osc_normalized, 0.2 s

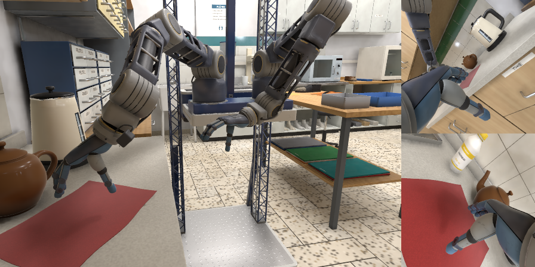R 778 -515 57, 0 -2 -100, -4 -100 2, 81, tips 13 -10 103, 18 89 104, 3 90 105, -11 90 102. L 537 -188 62, 14 -51 -85, -22 82 -53, 81, tips 13 10 103, 18 -89 104, 3 -89 105, -11 -90 102. Camera 1283 -373 293, -95 18 -25, 19 98 -2

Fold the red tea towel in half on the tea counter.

[-0.069, 0.018, -0.125, 0.000, 0.000, 0.000, -1.00, 0.000, 0.000, 0.000, 0.000, 0.000, 0.000, 0.000, 0.000, 0.000, 0.000, 0.000, 0.000, 0.000, 0.000, 0.000, 0.000, 0.000, 0.000, -1.00, 0.000, 0.000, 0.000, 0.000, 0.000, 0.000, 0.000, 0.000, 0.000, 0.000, 0.000, 0.000]
